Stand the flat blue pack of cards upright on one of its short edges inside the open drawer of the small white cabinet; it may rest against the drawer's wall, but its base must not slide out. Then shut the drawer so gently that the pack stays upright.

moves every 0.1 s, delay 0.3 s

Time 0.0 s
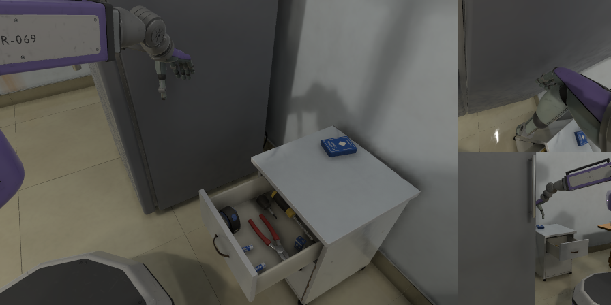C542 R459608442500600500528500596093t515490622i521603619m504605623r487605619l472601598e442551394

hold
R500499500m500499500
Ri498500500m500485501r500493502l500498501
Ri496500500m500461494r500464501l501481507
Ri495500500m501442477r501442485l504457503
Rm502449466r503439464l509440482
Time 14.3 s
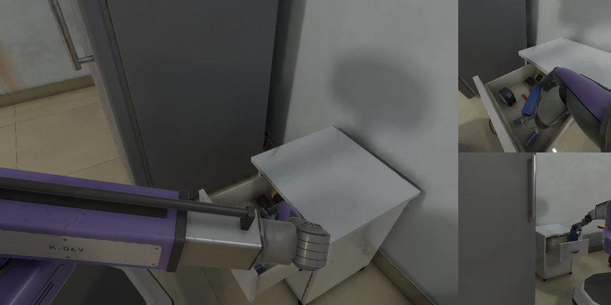C542 R520660359450582527551503586036t513508623i515585623m507532570r492529564l483531556e509613320

R499526500500502499500
R499521500
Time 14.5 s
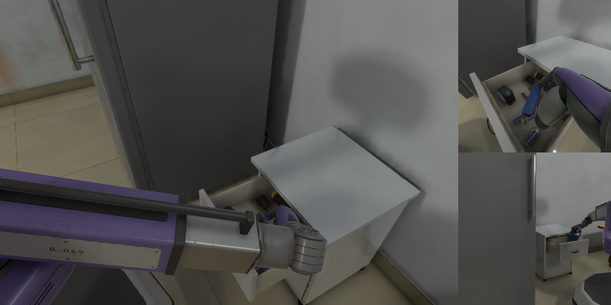C542 R520664360451583528552502585036t513508623i515585623m507532570r492529564l483531556e509617319

R499516500500501499500
R500509500
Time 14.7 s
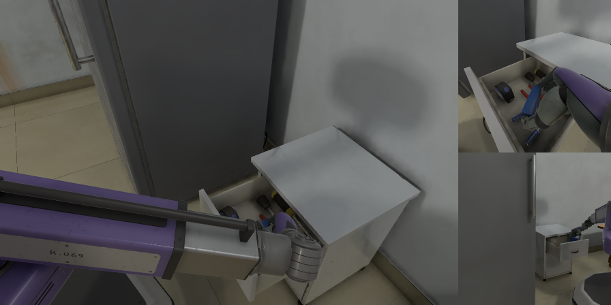C542 R520670360452583529553502585036t513508623i515585623m507532570r492529564l483531556e508622319

R500504500
hold
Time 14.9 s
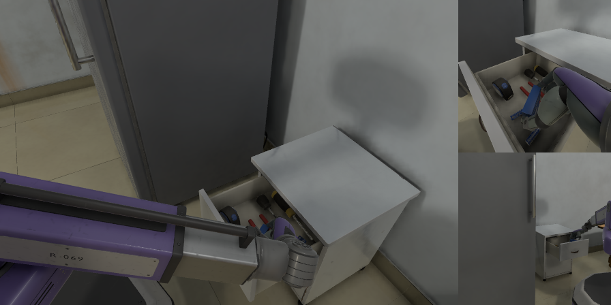C542 R520674360452583529554501584036t513508623i515585623m507532570r492529564l483531556e508626319

hold
hold
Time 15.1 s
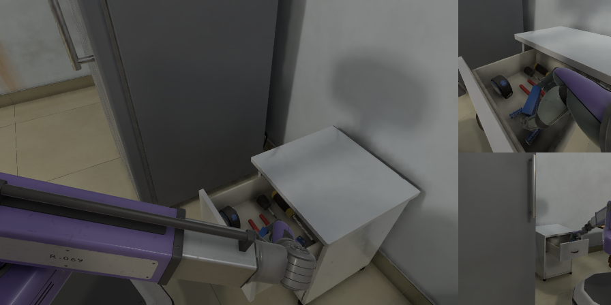C542 R520678360453583530555501584036t513508623i515585623m507532570r492529564l483531556e508628319

hold
R500500501
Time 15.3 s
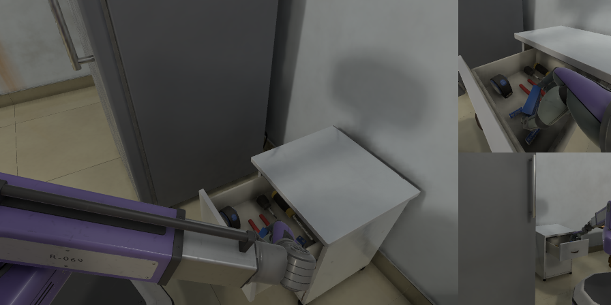C542 R520678360453583530555501584036t513508623i515585623m507532570r492529564l483531556e508629319

R500502501
R500503500t504533493
R500503500
R500503500
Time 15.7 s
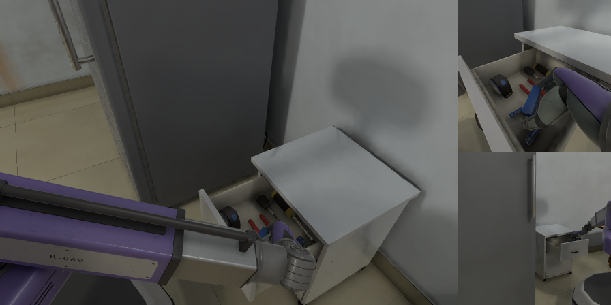C542 R520678360453583530555501584036t513508623i515585623m507532570r492529564l483531556e508629319

R500499500
hold
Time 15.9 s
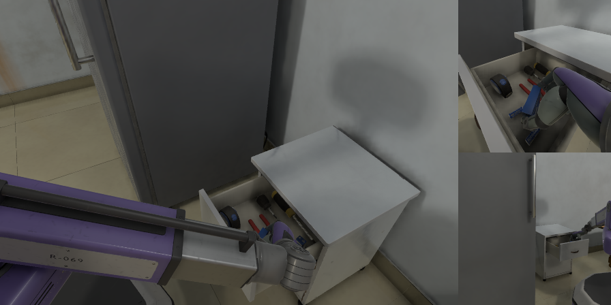C542 R520679360453583530555501584036t513508623i515585623m507532570r492529564l483531556e508629319

hold
hold
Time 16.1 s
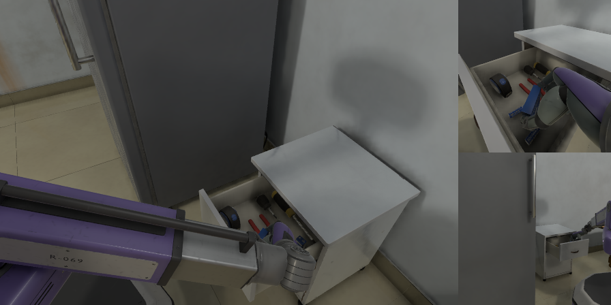C542 R520679360453583530555501584035t514508623i515584623m507532570r492529564l483531556e508630319

hold
hold
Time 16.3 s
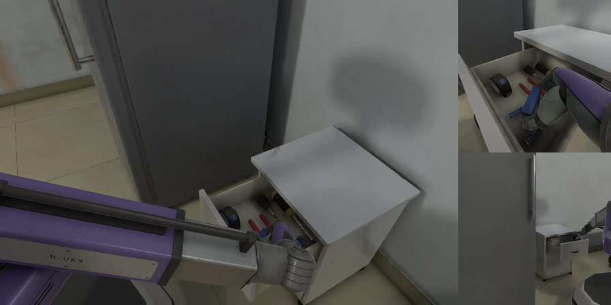C542 R520679360453583530555501584035t514508623i515584623m507532570r492529564l483531556e508629319

Rt502525496i501482500r500500499
Rt501509499i501494500l500500501
Rt500499500i500501500r499500500l499500500
Rr499500500l501500500
Rt500499500r500500499l501500500
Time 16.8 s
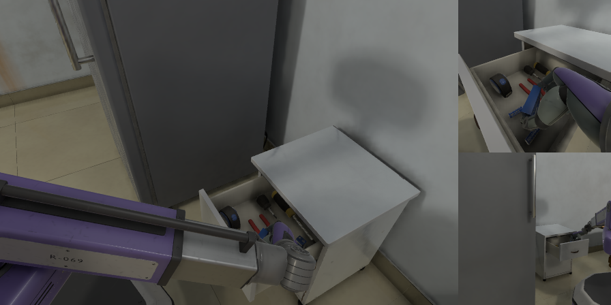C542 R520679360453583530555501584036t513507623i515585623m507532570r492529564l483531556e508630319

Ri500501500r501500500l501500500
Rt500498500i500502500
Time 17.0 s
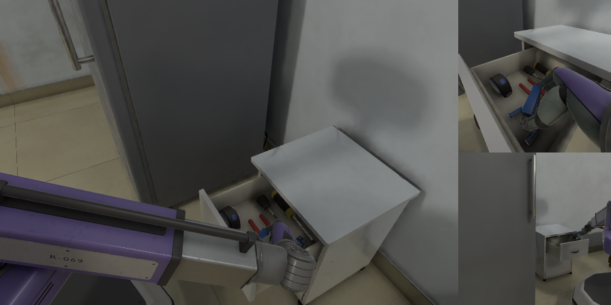C542 R520679360453583530555501584038t513506622i515586623m507532570r492529564l482531556e508630319

Rt501494500i500507499m500501505r500500503l500500502
Ri500509498m500502509r500499505l500500508
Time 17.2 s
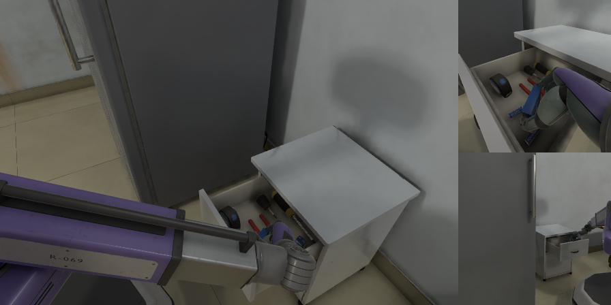C542 R520679360453583530555501584039t513505622i515587623m507532570r492529564l483531556e508629319

Ri500506499m500502509r499502509l500499508
Rt501499500m500503509r499502507l500501509
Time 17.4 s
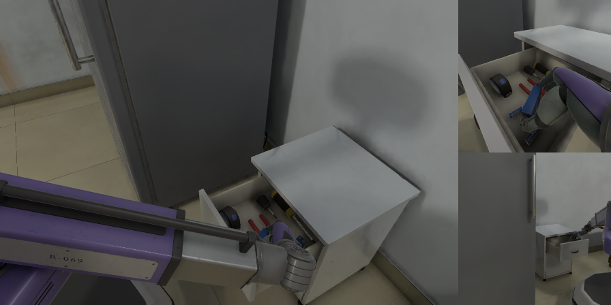C542 R520679360453583530555501584041t513504622i515588622m507533570r492528565l483531556e508629319

Ri501499500m499502507r499501504l500501504
R499498500m499501506r500501503l500501503
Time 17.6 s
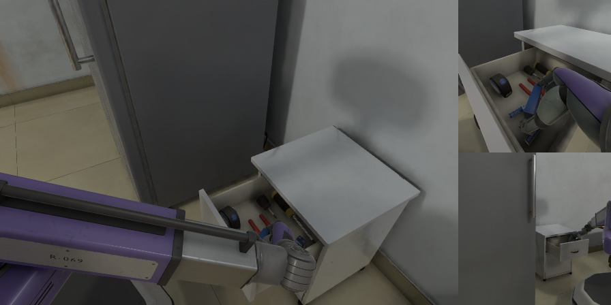C542 R520679360453583530555501584049t514500622i515594621m507534576r492528569l483531561e508629319

R499487500r500501503l500501502
R500473500m500500502l500501502
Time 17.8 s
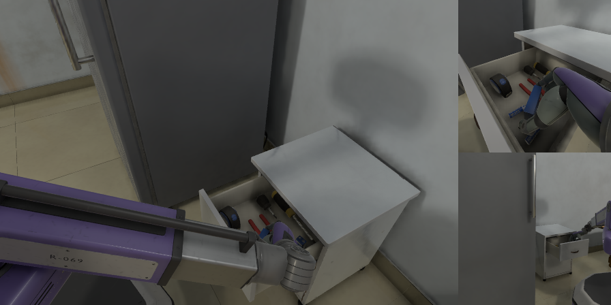C542 R520679360453583530555501584051t515499622i515595621m507535581r492530574l483531565e508629319

R500462500l500501504
R499456499500499499500
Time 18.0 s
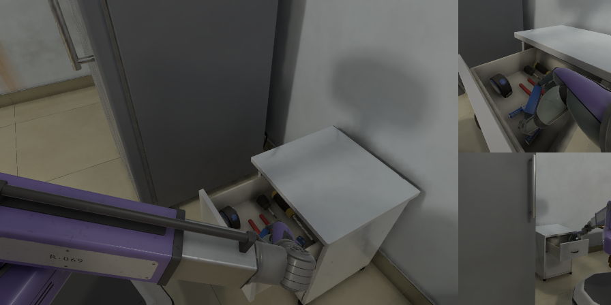C542 R520678360453583530555501584050t515499622i516594621m506536585r492530576l482531566e508629319

R498460496501498497500
R496468492502496494500
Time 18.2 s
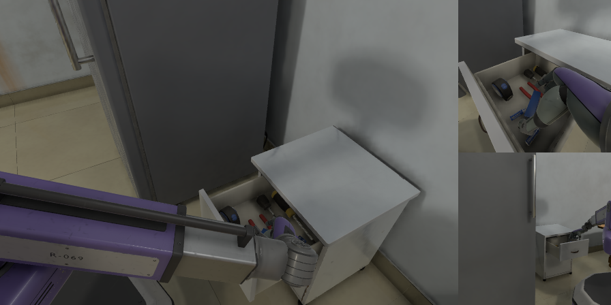C542 R520672360453583530555501584050t515499622i516594621m506536586r492531577l482532568e507625319

R494481487502493490500
R493490483503491486500
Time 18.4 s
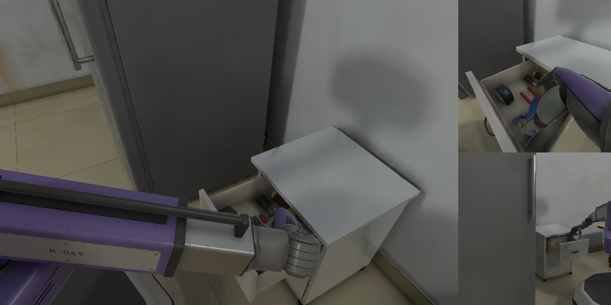C542 R520662359454584529554500584050t515499622i516594621m506536586r491531578l482532570e507617319

R492496480503491484500
R492497479503490484500
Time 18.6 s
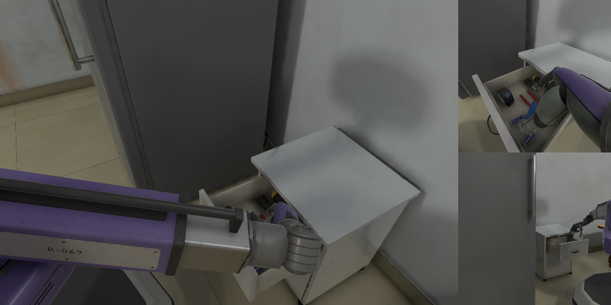C542 R519657357458586529551496586050t515499622i516594621m506536586r491531578l482532570e505611318

R492498479503490484500
R492499480503490484500
